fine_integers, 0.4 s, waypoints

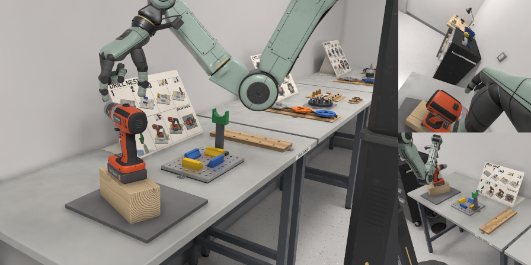R 462 334 313, 0 0 -100, 27 96 0, 52, tips 19 7 149, 19 105 150, 8 53 89, -13 48 79. Base. Camera -328 995 527, 61 -74 -30, -77 -64 2
46207,33405,31263,-4348,-31099,-3,5234,1891,714,14855,1923,10460,14985,819,5257,8943,-1330,4821,7944,0,0,0

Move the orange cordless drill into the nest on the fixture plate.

46205,33437,31248,-4357,-31100,-21,6986,1939,-467,14916,2382,11757,15049,607,6849,12656,-1430,5320,11004,4,0,-4
